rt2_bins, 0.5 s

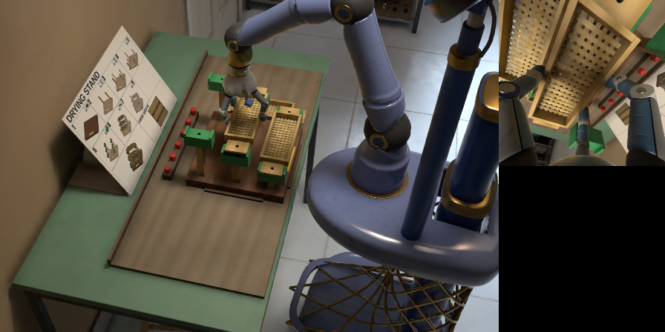R 464 -46 188, 1 0 -100, 99 13 1, 85, tips 0 -65 146, 33 24 146, -37 25 146. Base. Camera -33 1188 1420, 24 -63 -74, -93 -36 0

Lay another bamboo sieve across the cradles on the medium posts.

0 128 129 126 127 125 125 130 128 128 128 128 128 128 128 128 128 128 128 128
